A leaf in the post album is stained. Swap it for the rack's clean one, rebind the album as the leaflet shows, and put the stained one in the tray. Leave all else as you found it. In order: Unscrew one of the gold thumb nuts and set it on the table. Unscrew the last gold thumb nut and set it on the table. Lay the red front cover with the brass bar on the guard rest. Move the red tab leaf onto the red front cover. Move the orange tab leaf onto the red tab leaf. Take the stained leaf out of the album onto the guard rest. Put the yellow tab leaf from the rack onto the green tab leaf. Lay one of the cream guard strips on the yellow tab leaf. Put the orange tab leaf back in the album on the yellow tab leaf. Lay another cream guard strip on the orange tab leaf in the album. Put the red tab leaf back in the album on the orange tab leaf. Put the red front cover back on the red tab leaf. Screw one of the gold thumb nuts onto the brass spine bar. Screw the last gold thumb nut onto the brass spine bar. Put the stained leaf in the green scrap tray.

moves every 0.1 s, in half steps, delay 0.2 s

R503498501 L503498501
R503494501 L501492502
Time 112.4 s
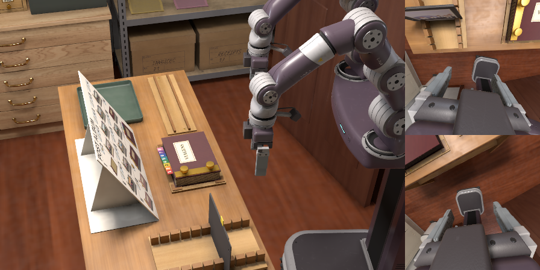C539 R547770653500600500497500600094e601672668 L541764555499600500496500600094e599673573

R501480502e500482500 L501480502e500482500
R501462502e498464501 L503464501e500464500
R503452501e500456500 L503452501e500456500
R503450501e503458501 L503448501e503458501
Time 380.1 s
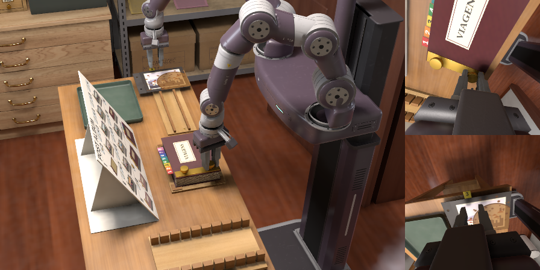C539 R462799731500600500596500527028e502689710 L510798588500600500592500538023e538677589

L502498499500606500500
L502498499500608500500
L502498499500608500500
L502498499502608499500
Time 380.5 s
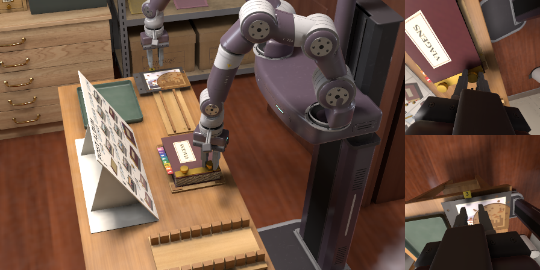C539 R462799731500600500596500527028e502689710 L510798588500600500595500468023e538677589

L502498499502600499500
L502498499501562502500
hold
hold
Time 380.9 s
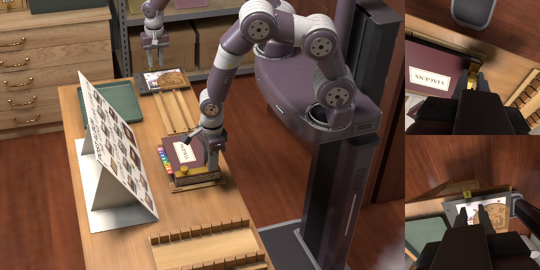C539 R462799731500600500596500527028e502690710 L510798588500600500532500405023e537677589

hold
L502498499500500500514
L502498499500500500510
hold
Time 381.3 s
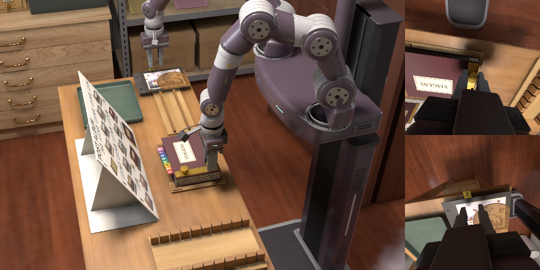C539 R462799731500600500596500527028e502690710 L510798588500600500523500403023e538677589

hold
L503498498500474500500
L503498498500430500500
L502500499500402500500
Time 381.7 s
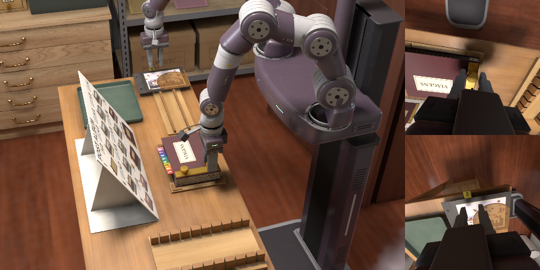C539 R462799731500600500596500527028e502690710 L510798588500600500526500403033e538677589

L502500499500394500500
L502498499498392501500
L503498498498392501500
L504498500500394500500
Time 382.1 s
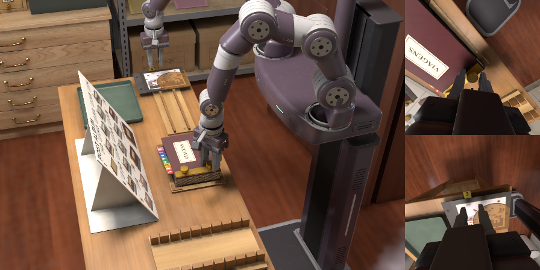C539 R462799731500600500596500527028e502690710 L510798588500600500584500446033e537677588

L503498501500392500500
L502500499500392500500
L502500499500394500500
L502498499500394500500
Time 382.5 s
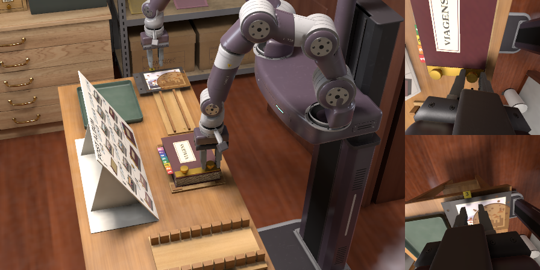C539 R462799731500600500596500527028e502690710 L510798589500600500596500527033e538676589

L503498498499394498500
L503498498499392498500
L502498499498392501500
L502498499498392501500
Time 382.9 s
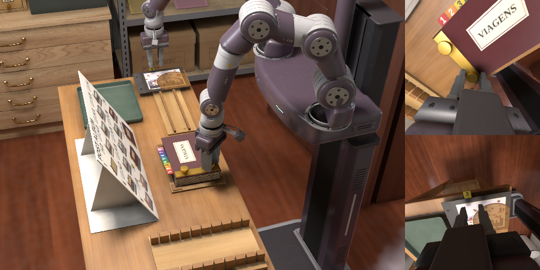C539 R462799731500600500596500527028e502690710 L510798588500600500546500589033e537677589

L502500499500394500500
L502500499500392500500
L503498498500394500500
L503498498498394501500
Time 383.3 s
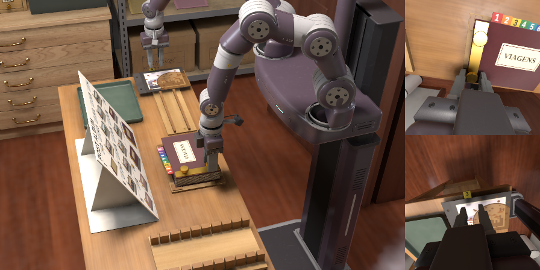C539 R462799731500600500596500527028e502690710 L510798588500600500465500594033e537677589

L502498499498392501500
L503498501500392500500
L502498499500394500500
L502500499498392501500
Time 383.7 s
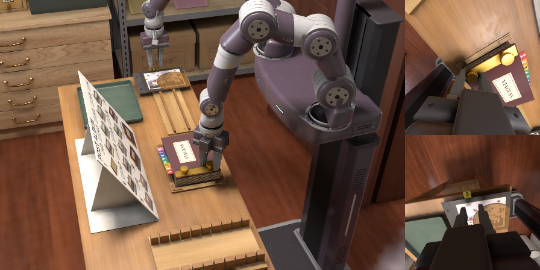C539 R462799731500600500596500527028e502690710 L510798588500600500407500537033e537677589

L502500499498394501500
L503498498499394503500
L503498498499392503500
L502498499500392500500
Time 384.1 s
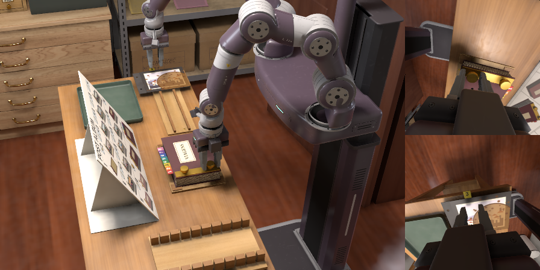C539 R462799731500600500596500527028e502690710 L510798588500600500410500456033e537677589

L502498499500394500500
L502500499500418500500
L502500499500464500500
hold
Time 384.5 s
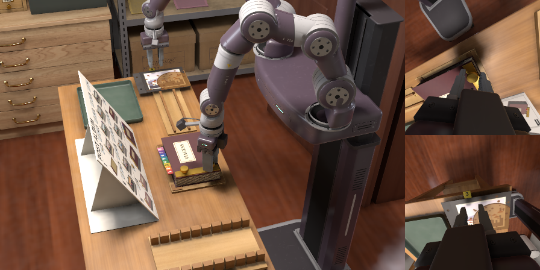C539 R462799731500600500596500527028e502690710 L510798588500600500463500407033e538677589

L503498498500500500500
L504498500500500500492
hold
L502498499500500500492
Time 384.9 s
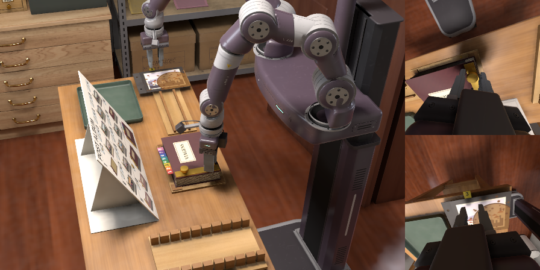C539 R462799731500600500596500527028e502690710 L510798588500600500478500402032e537677588

hold
hold
hold
L502498499500526500492
L502498499501570502500
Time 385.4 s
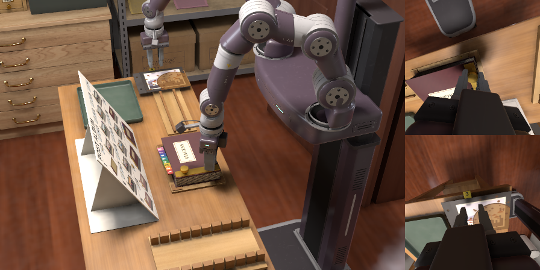C539 R462799731500600500596500527028e502690710 L510798588500600500478500402023e538677589

L502498499501598502500
L502498499500606500500
L502498499502606499500
L502498499502608499500
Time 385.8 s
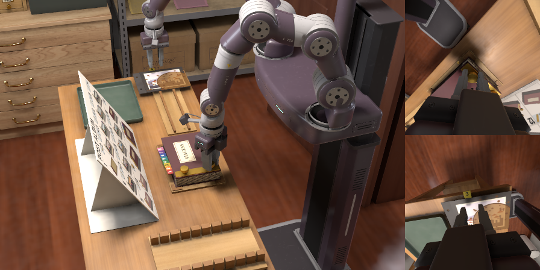C539 R462799731500600500596500527028e502690710 L510798588500600500430500429023e538677589

L502498499502606499500
L502498499502608499500
L502498499502608499500
L502498499502608499500
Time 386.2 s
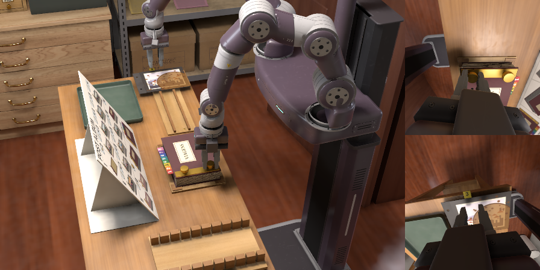C539 R462799731500600500596500527028e502690710 L510798588500600500400500504023e538677589

L503498498502606499500
L503498498500606500500
L503498498500608500500
L503498498502608499500
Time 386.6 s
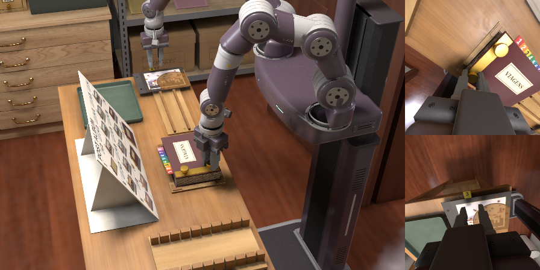C539 R462799731500600500596500527028e502690710 L510798588500600500436500576023e537677589

L503498498500606500500
L503498498500608500500
L503498498502608499500
L503498498502606499500
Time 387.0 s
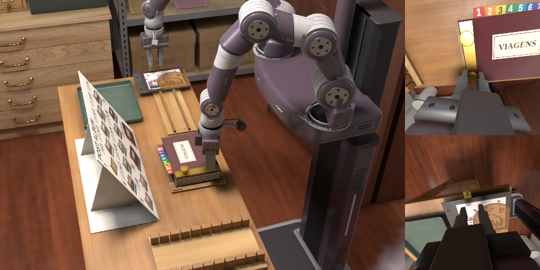C539 R462799731500600500596500527028e502689710 L510798588500600500514500599023e537677589

L503498498500608500500
L503498498500608500500
L503498498502608499500
L503498498502608499500
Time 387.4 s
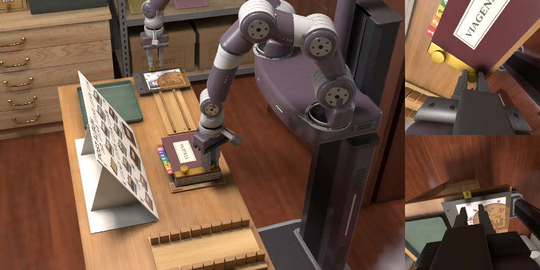C539 R462799731500600500596500527028e502689710 L510798589500600500582500557023e537677589

L503498498502608499500
L503498498500608500500
L502498499500606500500
L502498499502608499500
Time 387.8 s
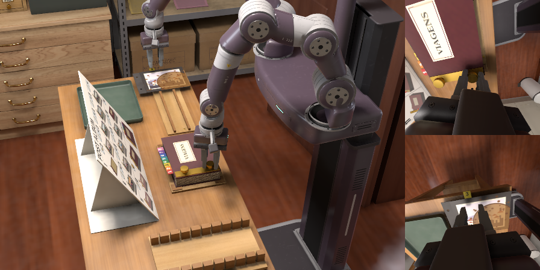C539 R462799731500600500596500527028e502689710 L510798589500600500597500477023e537677589

L502498499502608499500
L502498499501608502500
L502498499501582502500
L502498499500538500500
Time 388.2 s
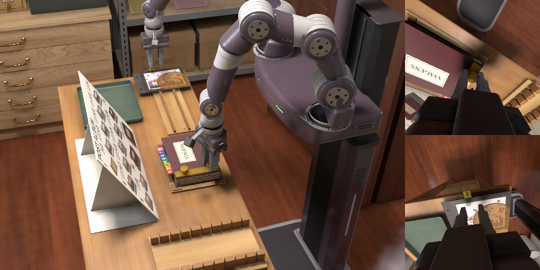C539 R462799731500600500596500527028e502690710 L510798588500600500549500413023e537677589

hold
hold
L502498499500500500514
L502498499500500500510
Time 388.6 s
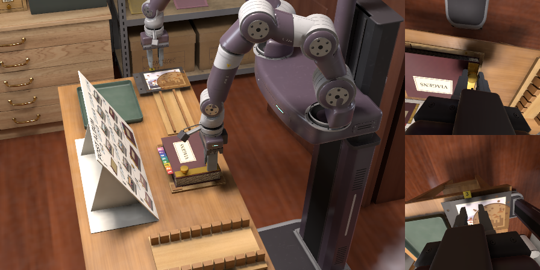C539 R462799731500600500596500527028e502690710 L510798588500600500523500403023e537677589

hold
hold
L503500498500492500500
L503500498500454500500
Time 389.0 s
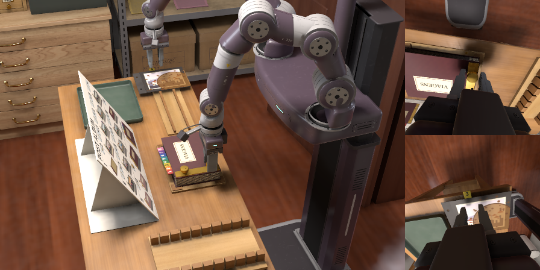C539 R462799731500600500596500527028e502690710 L510798589500600499523499403033e537677589

L502498499500412500500
L502498499500394500500
L502498499498392501500
L503498498498394501500
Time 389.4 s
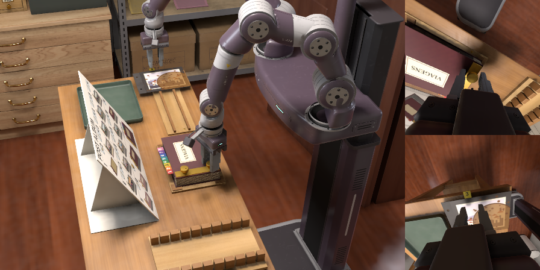C539 R462799731500600500596500527028e502690710 L510798588500600500564500423033e537677589

L503498498500394500500
L502500499500392500500
L502500499498392501500
L502498499498394501500
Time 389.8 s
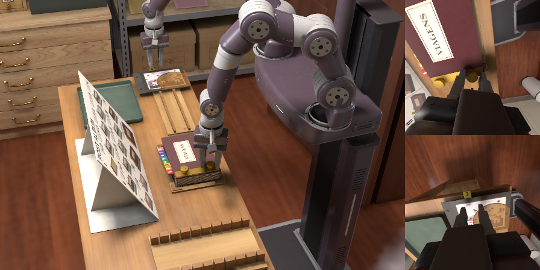C539 R462799731500600500596500527028e502690710 L510798588500600500600500495033e537677589

L504498500500394500500
L503498498500392500500
L502498499500392500500
L502498499500392500500
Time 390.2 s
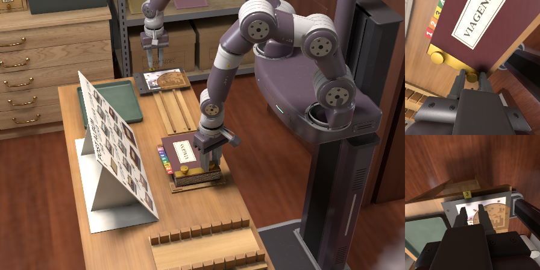C539 R462799731500600500596500527028e502690710 L510798588500600500571500570033e537677589

L502500499500392500500
L502500499500394500500
L502498499498392501500
L503498498498392501500
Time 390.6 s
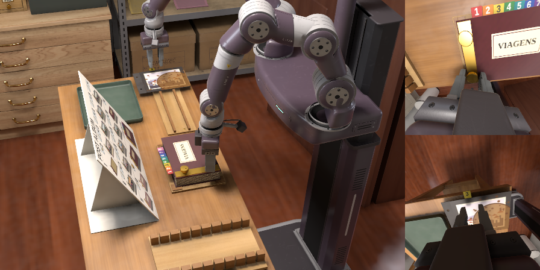C539 R462799731500600500596500527028e502690710 L510798588500600500496500600033e537677589

L503498498500394500500
L502498499500394500500
L502498499500394500500
L503500501500392500500
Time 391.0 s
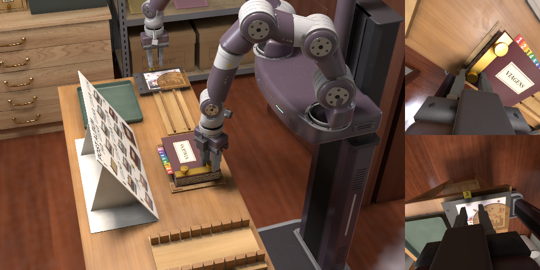C539 R462799731500600500596500527028e502690710 L510798588500600500423500564033e537677589

L502500499498392501500
L502498499498392501500
L503498498498394501500
L503498498498392501500
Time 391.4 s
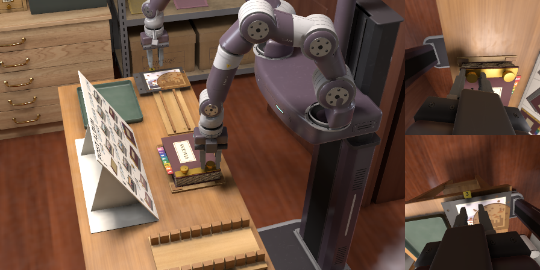C539 R462799731500600500596500527028e502690710 L510798588500600500401500486033e537677589

L502498499501394502500
L502498499501394502500
L503500498498400501500
L502500499498440501500
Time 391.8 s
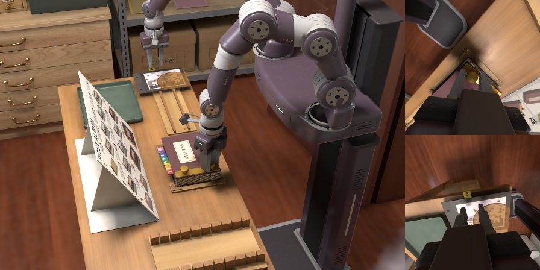C539 R462799731500600500596500527028e502690710 L510798588500600500444500417033e537677588

L503498501500480500500
hold
L502498499500500500492
hold
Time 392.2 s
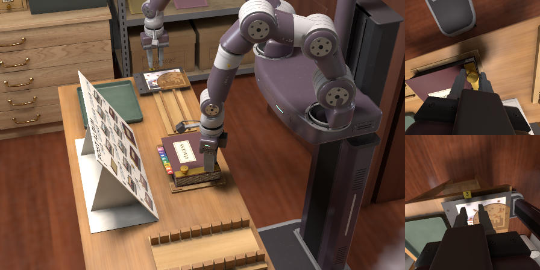C539 R462799731500600500596500527028e502690710 L510798589500600500479500402033e537677589

hold
L503500498500502500492
hold
hold
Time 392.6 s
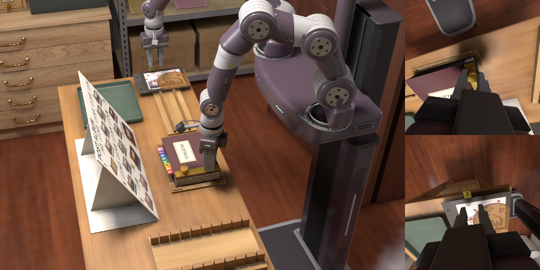C539 R462799731500600500596500527028e502690710 L510798588500600500479500402024e537677589

L503500498500506500500
L503500498500546500492
L503500498500588500500
L503500498502604499500
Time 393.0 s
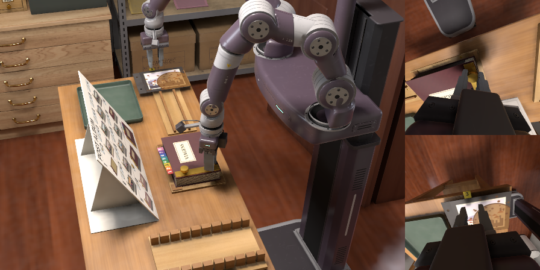C539 R462799731500600500596500527028e502690710 L510798588500600500476500403023e537677589

L503500498502608499500
L503500498502608499500
L503500498502606499500
L503500498502606499500
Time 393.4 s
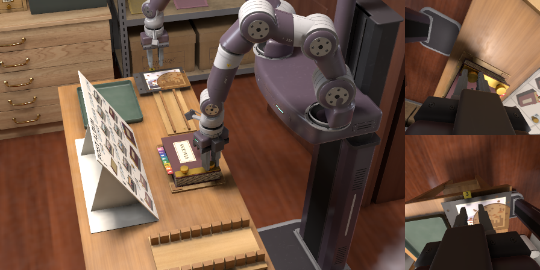C539 R462799731500600500596500527028e502689710 L510798589500600500411500454023e537677589

L503500498502608499500
L503500498502606499500
L503500498500606500500
L502500499500608500500
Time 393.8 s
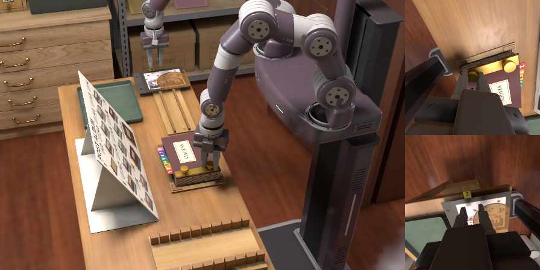C539 R462799731500600500596500527028e502689710 L510798589500600500406500535023e537677589

L502500499502608499500
L502500499500608500500
L502500499500606500500
L502500499500608500500
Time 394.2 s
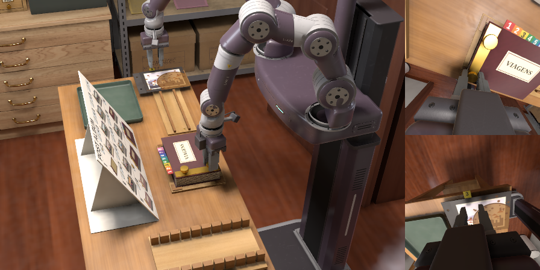C539 R462799731500600500596500527028e502690710 L510798589500600500462500593023e537677589

L502500499500606500500
L502500499502608499500
L502500499502608499500
L502500499501608502500
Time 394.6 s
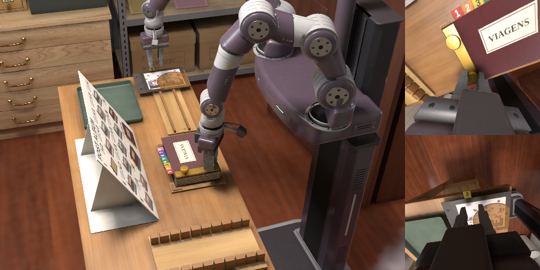C539 R462799731500600500596500527028e502690710 L510798588500600500543500590023e537677589

L502500499501608502500
L502500499502606499500
L502500499502606499500
L502500499500606500500
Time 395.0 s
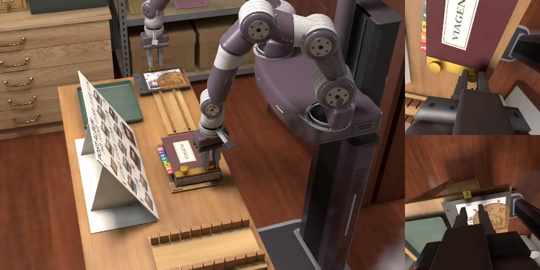C539 R462799731500600500596500527028e502690710 L510798588500600500596500528023e537677589

L502500499500606500500
L502498499502608499500
L502498499502608499500
L502500499502608499500
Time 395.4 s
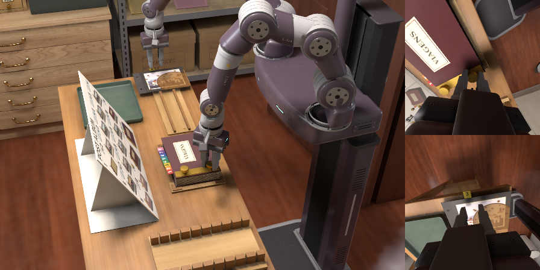C539 R462799731500600500596500527028e502690710 L510798588500600500586500449023e537677589

L503500498501600502500
L503498498501562502500
hold
hold
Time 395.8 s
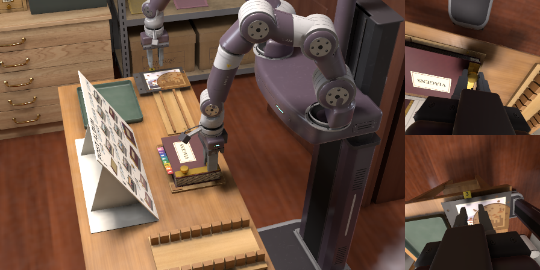C539 R462799731500600500596500527028e502690710 L510798588500600500527500404023e537677589

L503498498500500500500
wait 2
L503498498500500500514
L503498498500500500510
hold
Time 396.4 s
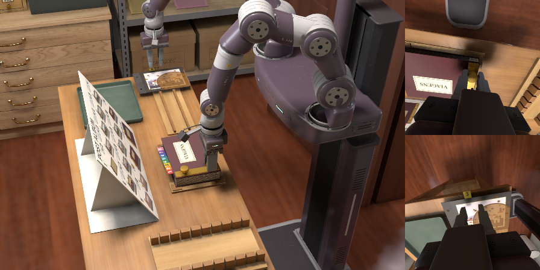C539 R462799731500600500596500527028e502689710 L510798588500600500523500403023e537677589

hold
L500500500500492500500
L500500500500454500500
L502498499500414500500
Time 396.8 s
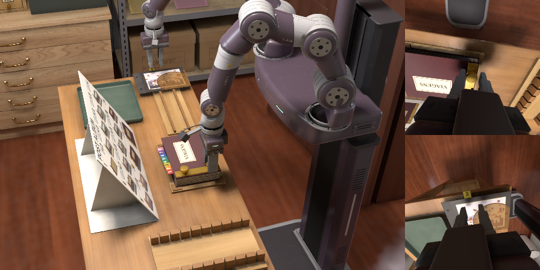C539 R462799731500600500596500527028e502689710 L510798588500600500524500403033e537677589

L503498498500396500500
L504498500500392500500
L504498500500392500500
L502500499498392501500
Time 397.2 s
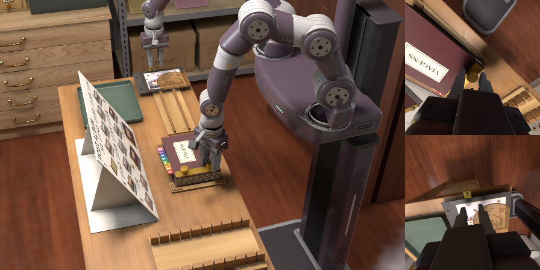C539 R462799731500600500596500527028e502690710 L510798588500600500578500438033e537677589

L502500499498394501500
L502498499500392500500
L502498499500392500500
L502498499500392500500
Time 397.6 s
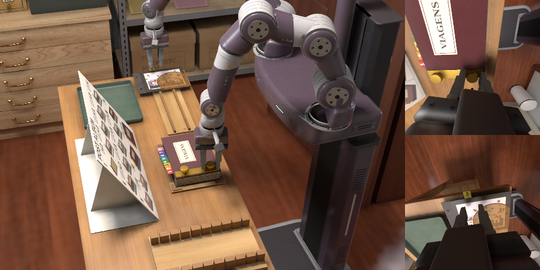C539 R462799731500600500596500527028e502690710 L510798589500600500600500505033e537677589

L503498498500394500500
L503498498500392500500
L502500499500392500500
L502500499500392500500
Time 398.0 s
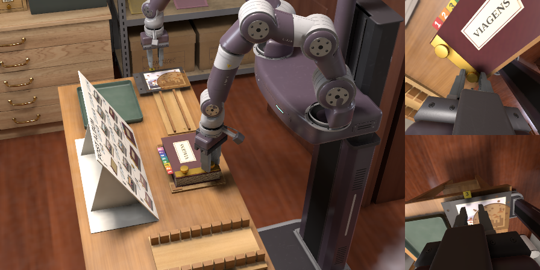C539 R462799731500600500596500527028e502690710 L510798588500600500555500584033e537677589

L502498499500394500500
L502498499500394500500
L502498499500394500500
L503498498500392500500
